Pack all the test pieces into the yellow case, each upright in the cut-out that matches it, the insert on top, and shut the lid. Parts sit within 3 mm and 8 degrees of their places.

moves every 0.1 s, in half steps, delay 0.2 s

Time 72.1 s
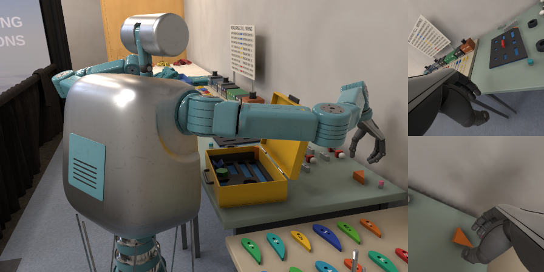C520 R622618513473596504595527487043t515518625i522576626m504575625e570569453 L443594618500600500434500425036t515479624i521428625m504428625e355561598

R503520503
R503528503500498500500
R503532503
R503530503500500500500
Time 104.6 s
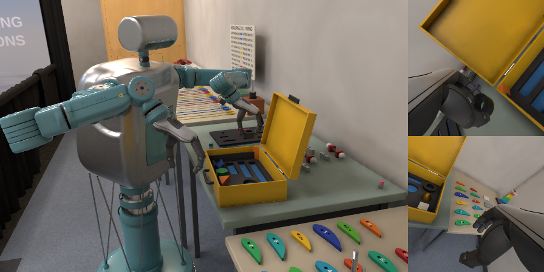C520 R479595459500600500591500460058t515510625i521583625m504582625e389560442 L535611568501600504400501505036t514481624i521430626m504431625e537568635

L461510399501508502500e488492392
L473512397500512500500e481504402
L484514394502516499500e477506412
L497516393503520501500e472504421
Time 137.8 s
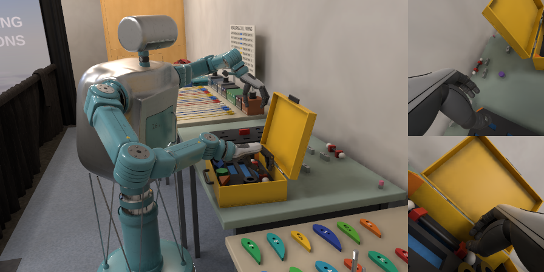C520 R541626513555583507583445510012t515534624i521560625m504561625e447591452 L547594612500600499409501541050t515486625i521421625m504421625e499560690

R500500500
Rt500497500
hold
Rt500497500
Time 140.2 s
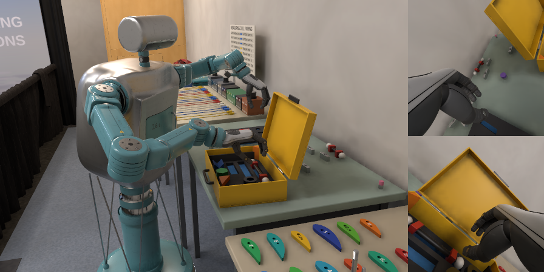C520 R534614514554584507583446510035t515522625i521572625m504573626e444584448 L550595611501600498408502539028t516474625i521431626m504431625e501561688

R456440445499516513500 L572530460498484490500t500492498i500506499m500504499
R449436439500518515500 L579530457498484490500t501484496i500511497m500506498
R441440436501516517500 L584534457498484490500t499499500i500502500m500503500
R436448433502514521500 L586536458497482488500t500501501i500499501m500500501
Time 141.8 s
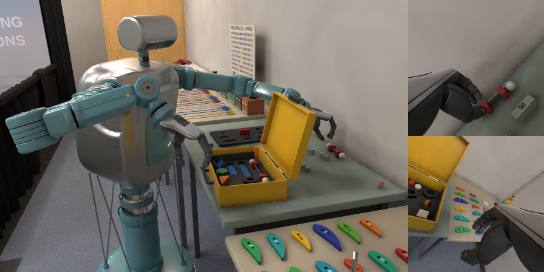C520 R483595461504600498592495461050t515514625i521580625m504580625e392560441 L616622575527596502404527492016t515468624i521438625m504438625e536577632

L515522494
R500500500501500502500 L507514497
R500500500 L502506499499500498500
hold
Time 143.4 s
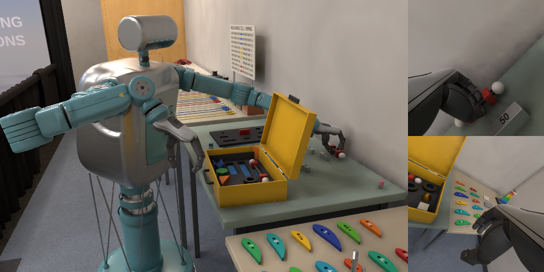C520 R479595459500600500591500459050t515514625i521580625m504580625e389560442 L623635570531595504406531489015t515468624i521438625m504438625e535583619

hold
Li500504500m500504500
Lt500502500i500504500m500499500
Lt500497499i500502499m500501499
Lt501490497i500505498m500503499
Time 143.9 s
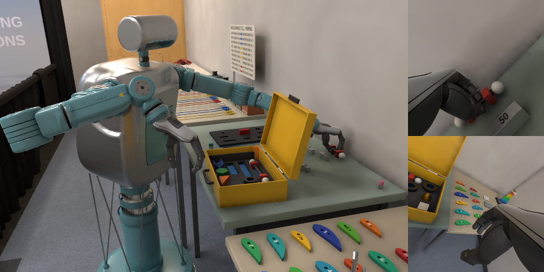C520 R479595459500600500591500459050t515514625i521580625m504580625e389560442 L623635570531595504406531489010t515466624i521441626m504441625e535583619

Lt502483494i499509496m500506498
Lt502483494i499510496
hold
hold
L500492500m501505498
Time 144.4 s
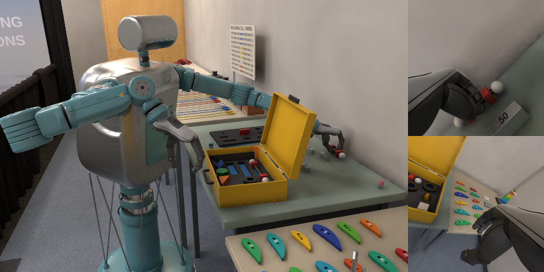C520 R479595459500600500591500459050t515514625i521580625m504580625e389560442 L623635570531595504406531489007t515463623i521442625m504442625e535583619

L500482500
L499466503
L497454503
L495438509
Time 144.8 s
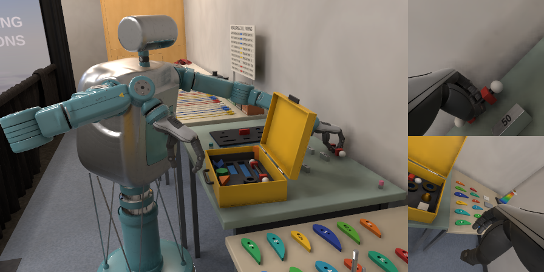C520 R479595459500600500591500459050t515514625i521580625m504580625e389560442 L623634571531595504406531489007t515463623i521442625m504442625e535583619

L489424515e510462535
L480412525499498503500e508456546
L473408535e504458557
L463412548499498503500e501462565
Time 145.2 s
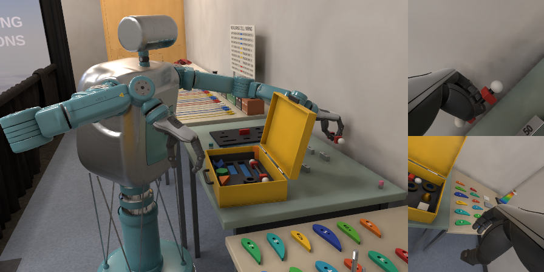C520 R479595459500600500591500459050t515514625i521580625m504580625e389560442 L621619573531595504406531489007t515463623i521442625m504442625e536577625

L453420554499496503500e493466572
L440430559e486472577
L431442559502498504500e480476577
L420452552e478480572
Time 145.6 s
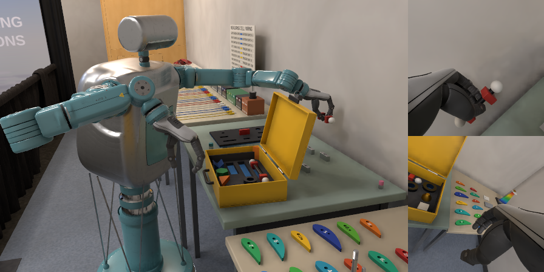C520 R479595459500600500591500459050t515514625i521580625m504580625e389560442 L614603582530595504406530487007t515463623i521442625m504442625e536569639

L409460542e475486565
L401468528e476488553
L396474515501502502500e481488538
L393482498e489490522
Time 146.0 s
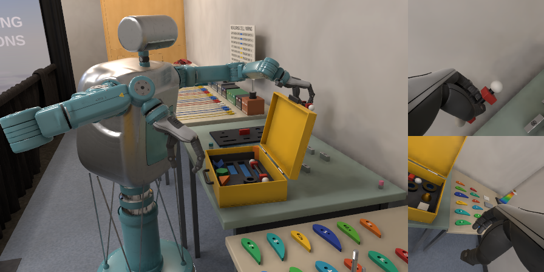C520 R479595459500600500591500459050t515514625i521580625m504580625e389560442 L597592593529596504405530487007t515463623i521442625m504442625e531565654

L393486486502502504500
L394488474501502502500
L396490463501504502500e517482467
L401492450503504501500t501485495m500506497e525462451
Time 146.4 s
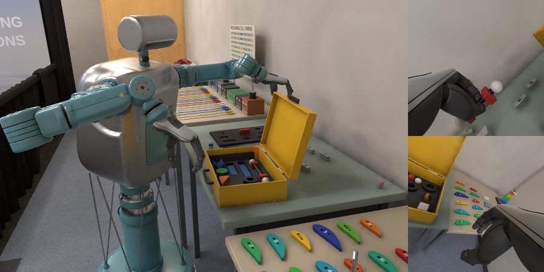C520 R479595459500600500591500459050t515514625i521580625m504580625e389560442 L575588593529596504405529488007t515463623i521442625m504442625e528563660

L405492442503504501500e524426432
L408494434e519398419
L415496429501502502500e510396403
Re500498500 L423500423500502500500e501412387
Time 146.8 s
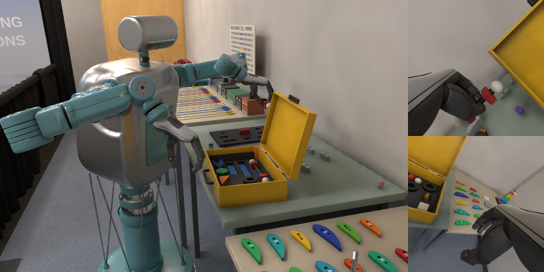C520 R479595459500600500591500459050t515514625i521580625m504580625e389560442 L554586584530595504405530491007t515463624i521442625m504442625e532555651

L431504416500504500500e490428376
L440510408e479432375
L453514402500504500500e466436380
L470518400500506500500e457446390
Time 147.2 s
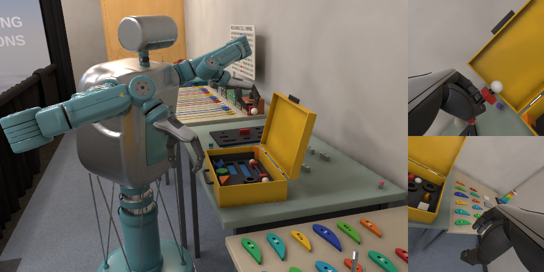C520 R479595459500600500591500459050t515514625i521580625m504580625e389560442 L536586566530595504405531494007t515463624i521442625m504442625e533536627

L486526398500506500500e459468400
L504532399498506501500e472504412
L517538400497506499500e487530425
L528540404497506499500
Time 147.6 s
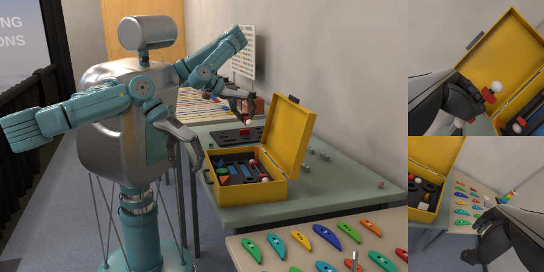C520 R479595459500600500591500459050t515514625i521580625m504580625e389560442 L530591544531595503405531497007t515463624i521442625m504442625e525525603

L535542406499506498500e502566441
L538544409499508498500e511590452
L538544413497508499500e509598458
L532538424497506499500e500590463
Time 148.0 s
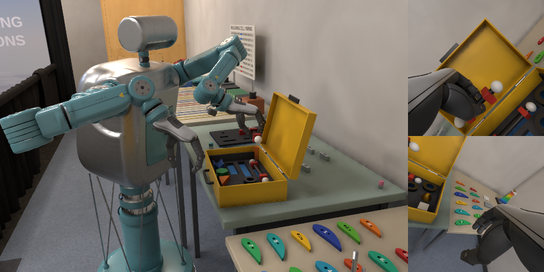C520 R479595459500600500591500459050t515514625i521580625m504580625e389561442 L536600524532595502405532500007t515463624i521442625m504442625e522534588

L521534435499506498500e492578464
L507524449e488562470
L494514464497504497500e488546477
L485506480e493530488
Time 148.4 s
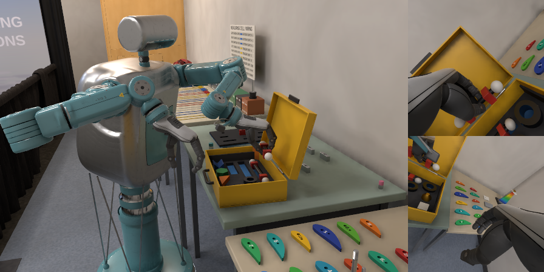C520 R479595459500600500591500459050t515514625i521580625m504580625e389560442 L541607508532595500405532504007t515463624i521442625m504442625e522553578

L485502491e495518493
Le498510496
hold
hold
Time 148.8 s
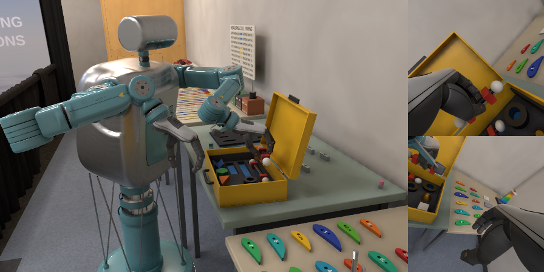C520 R479595459500600500591500459050t515514625i521580625m504580625e389560442 L539609504533594499406533504007t515463624i521442625m504442625e520560575

hold
hold
B496499504
B485498514
B470496527
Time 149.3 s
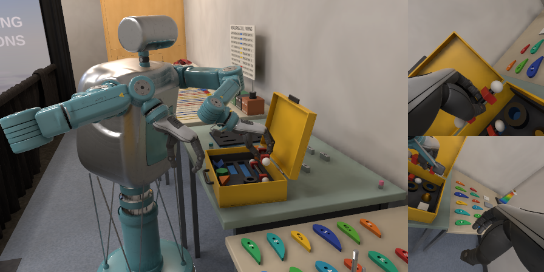C520 R479595459500600500591500459050t515514625i521580625m504580625e389561442 L539609504533594499406533504007t515463624i521442625m504442625e520560575

B457493538
B449492545
L497498499 B449492546
B455493541
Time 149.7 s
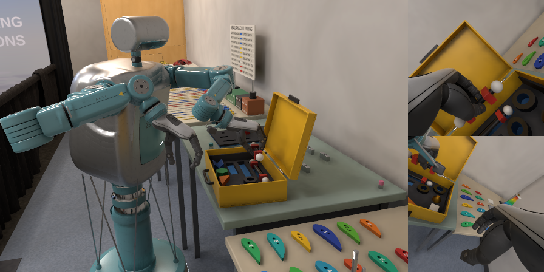C520 R476595467500600500594500466050t515514625i521580625m504580625e388561443 L533609516533594501406533497007t515463624i521442625m504442625e508560586

Lt500485495i500509497 B466494531
B481497518
hold
hold
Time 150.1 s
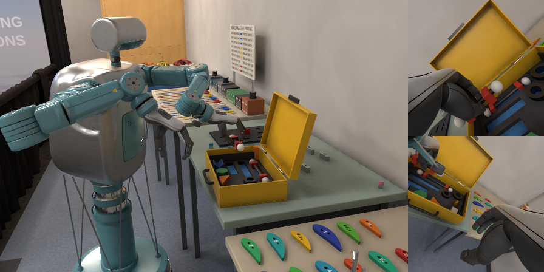C520 R469594480500600500598500478050t515514625i521580625m504580625e385560446 L519608536533594505407533485007t515463624i521442625m504442625e487560602

hold
hold
hold
hold
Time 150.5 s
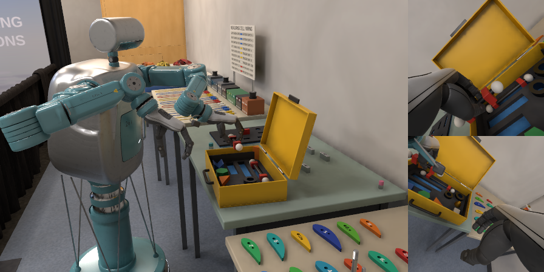C520 R470595481500600500598500479050t515514625i521580625m504580625e386561446 L519609538532594505407533485007t515463624i521442625m504442625e486560603

L504506498
L507512495500502500500e500518500
L516522491e499534498
L525532487e496544495
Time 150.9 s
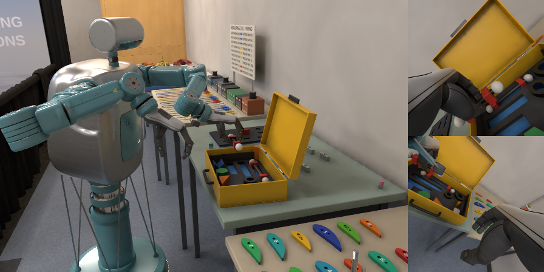C520 R470595481500600500598500479050t515514625i521580625m504580625e386561446 L519609538532594505407533485007t515463624i521442625m504442625e485560603

L531546485500504500500e493554494
L531556487500506500500e490562497
L527556493e489558500
L521548498499502498500e489548500
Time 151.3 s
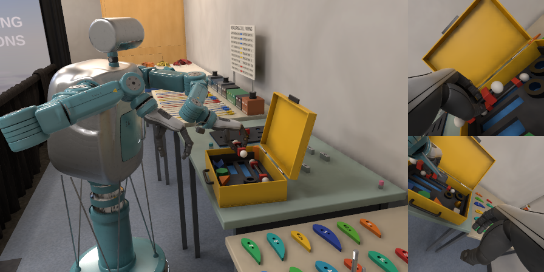C520 R470595481500600500598500479050t515514625i521580625m504580625e386561446 L523616535532595505406533486007t515463624i521442625m504442625e485569602

L511534500e494532500
L504520500
L502510499
hold
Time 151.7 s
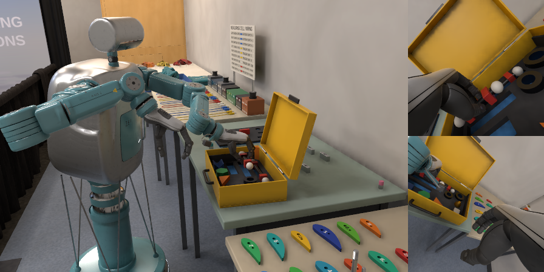C520 R470595481500600500598500479050t515514625i521580625m504580625e386560446 L528626534532594505406533488007t515463624i521442625m504442625e482579602

hold
hold
L498508501501502493500
L496518502502504488500
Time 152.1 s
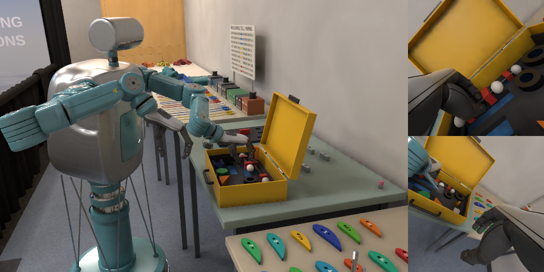C520 R470595481500600500598500479050t515514625i521580625m504580625e386561446 L528627534533594504406533488007t515463624i521442625m504442625e482580602

L496518500503502490500e492524501
L497510499e491524499
L493506499e494518500
L488502498e496512502
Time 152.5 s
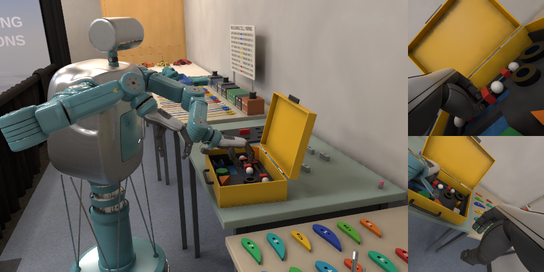C520 R470595481500600500598500479050t515514625i521580625m504580625e386561446 L528630534538592505408539490007t515463624i521442625m504442625e481583602

L491500499500500504500e499506503
L497500499498500512500
L500502500497500514500
L502502499498500512500
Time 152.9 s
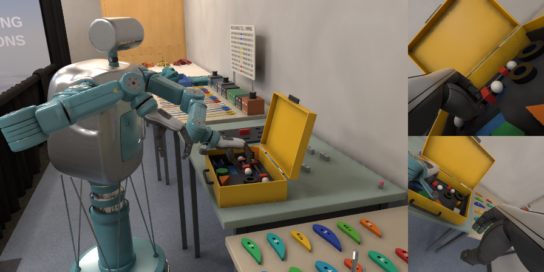C520 R470595481500600500598500479050t515514625i521580625m504580625e386561446 L527630534537593505408537490007t515463624i521442625m504441625e480586602

L502502499499500509500
L502500499
L502500499
hold
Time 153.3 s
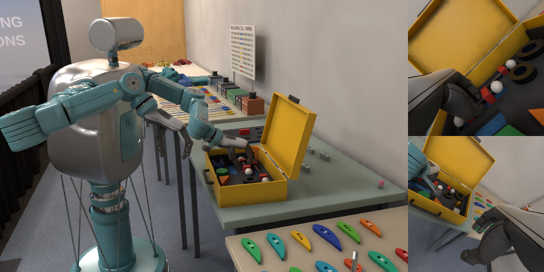C520 R470595481500600500598500479050t515514625i521580625m504580625e386561446 L527631534530595504405530489006t515463624i521442625m504441625e481585602

L500500500
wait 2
L500502500t500493498i500505499m500503499
Lt499500500i500501500m500501500
Lt500501500i500499500m500499500
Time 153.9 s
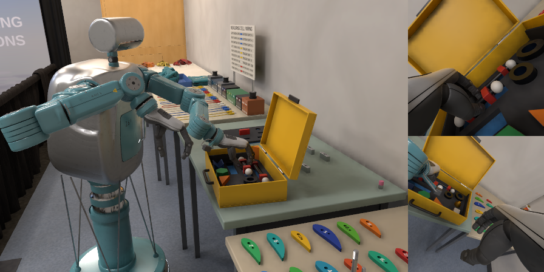C520 R470595481500600500598500479050t515514625i521580625m504580625e386561446 L527631534529596504405530489007t515463624i521442625m504441625e481585602

Lt500502500i500499500m500499500
Lt500503500i500498499m500498499
L500500500t500504500i500498499m500498499
L500494500t500509501i500495500m500495500
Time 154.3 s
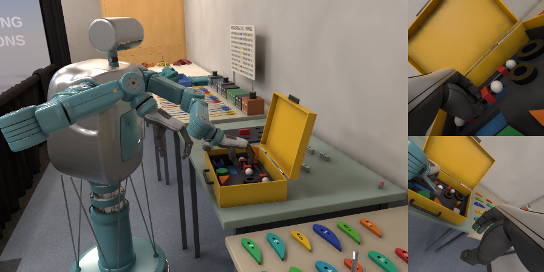C520 R470595481500600500598500479050t515514625i521580625m504580625e386561446 L527631534529596504405530489010t515463624i521439626m504439626e481585602

L500488500t500510501i500495500m500496500
L497478499t500510501i500498500m500498500
L497466499t500505501
L499454498t500500501
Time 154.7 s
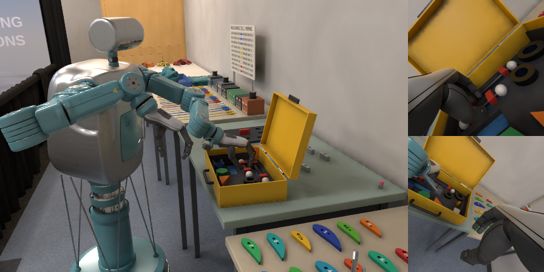C520 R470595481500600500598500479050t515514625i521580625m504580625e386561446 L527629534529596504405530489022t515471624i521434625m504434625e481585602

L499450498t500498500
L497452499
L497460497
L499472498e506476498
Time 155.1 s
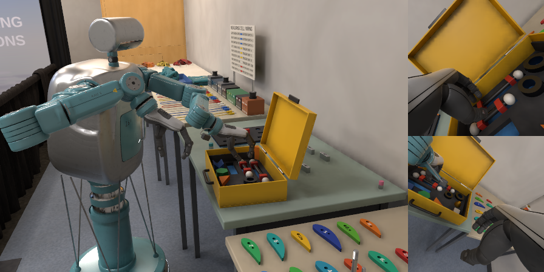C520 R470595481500600500598500479050t515514625i521580625m504580625e386561446 L527620533529596504405530489023t515473625i521435625m504434625e482581602

L499484498e504476500
L500492500
hold
hold
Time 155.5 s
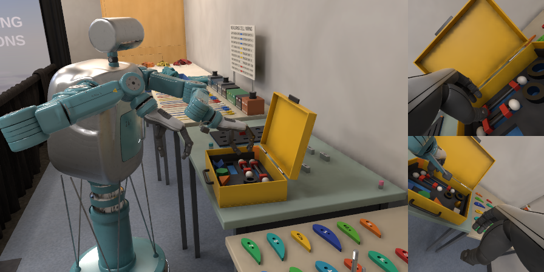C520 R470595481500600500598500479050t515514625i521580625m504580625e386561446 L526614533529595504405530489023t515472624i521435625m504434625e483576602

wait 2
L502504504t500503500i500496500m500497500
L505508511501502502500t500509500i500491500m500491500
L505508528t500510500i500490500m500490500
L505504543499504503500
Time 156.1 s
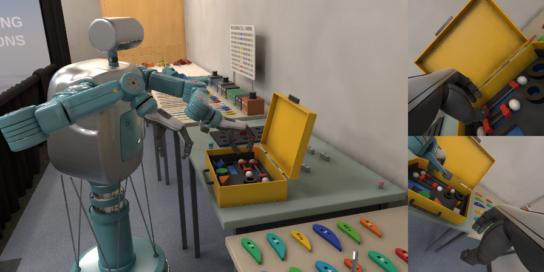C520 R470595481500600500598500479050t515514625i521580625m504580625e386561446 L526615533529596504405530489024t515473624i521434625m504434625e484576602

L505494559498506505500e533486571
L506486573496506506500e535474585
L516482586496504506500e531478597
L526482595496502506500e523488603
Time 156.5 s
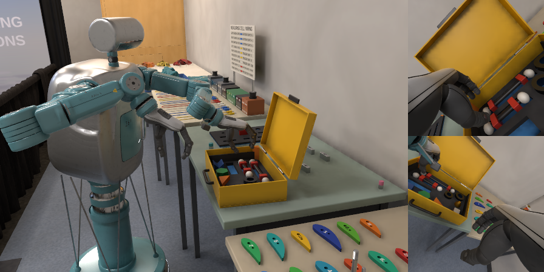C520 R470595481500600500598500479050t515514625i521580625m504580625e386561446 L527615542527596502404528492043t515482624i521424625m504424625e488576612

L540488598497498503500e514496598
L551496593499494503500e506498588
L558506589499492503500
L565510586499492503500
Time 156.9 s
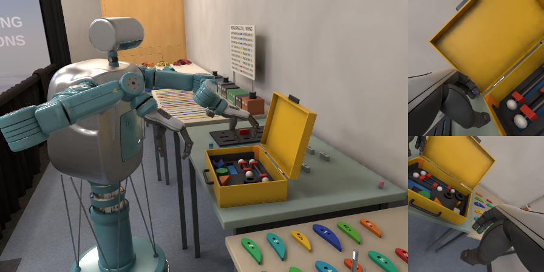C520 R470595481500600500598500479050t515514625i521580625m504580625e385561446 L533612561525597499403525493043t515482624i521424625m504424625e493573633

L568512582501492502500
L570512581501492502500
L569514580501494502500
L571514579502496504500
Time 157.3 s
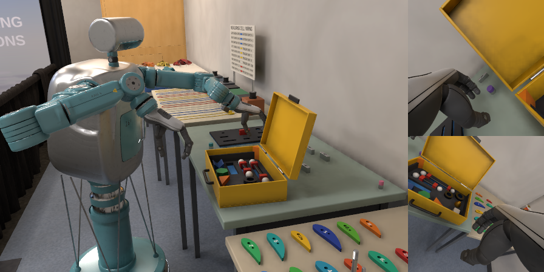C520 R470595481500600500598500479050t515514625i521580625m504580625e386561446 L546613579523597500403523487043t515482624i521424625m504424625e493574648

L571514579502496506500
L572512581502498506500
L570512581502500504500e495492524
L569510580500500504500
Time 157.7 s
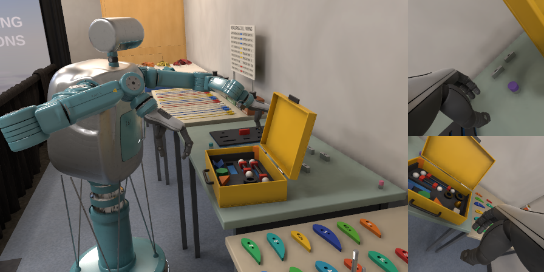C520 R470595481500600500598500479050t515514625i521580625m504580625e386561446 L561617596519598502403519484043t515482624i521424625m504424625e491575656

L570508581500500504500
L567510578
L558514573
L549516562
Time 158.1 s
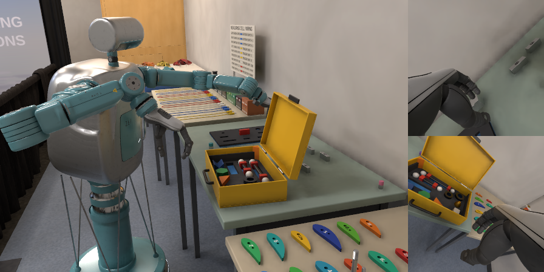C520 R470595481500600500598500479050t515514625i521580625m504580625e386560446 L576619614515599502403515484043t515482624i521424625m504424625e491573659

L537522548
L525526535
L514522523
L505516511
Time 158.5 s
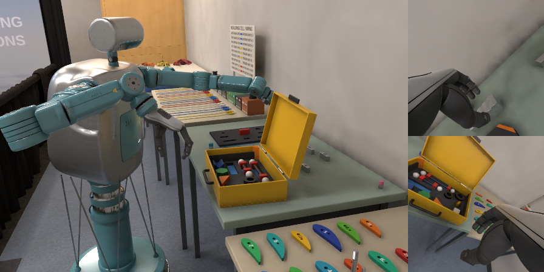C520 R470595481500600500598500479050t515514625i521580625m504580625e386560446 L586622627515599502402515484043t515482624i521424625m504424625e491575657

L501508502
hold
L500500500
hold
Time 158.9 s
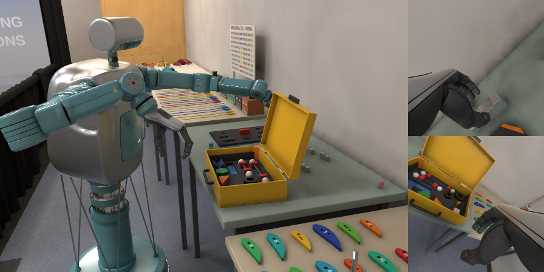C520 R470595481500600500598500479050t515514625i521580625m504580625e386560446 L588626630515599502403515484043t515482624i521424625m504424625e491576657

hold
L502510499500502500500t500494500i500504500m500504500
L504522498
L502528499t500494500i500504500m500504500
L501528502t500495500i500504500m500504500
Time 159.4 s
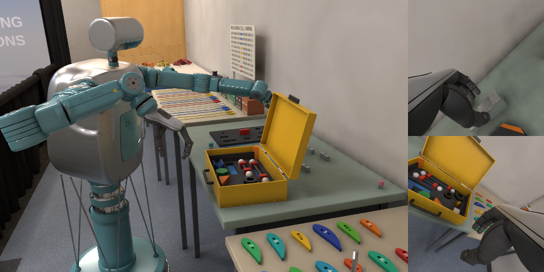C520 R470595481500600500598500479050t515514625i521580625m504580625e386560446 L589627630515599502402516485039t515480624i521426625m504426625e491577656

L501522502t500496500i500504500m500504500
L502514499t500501500i500504500m500504500
Li500504501m500504501
Li500504501m500504501
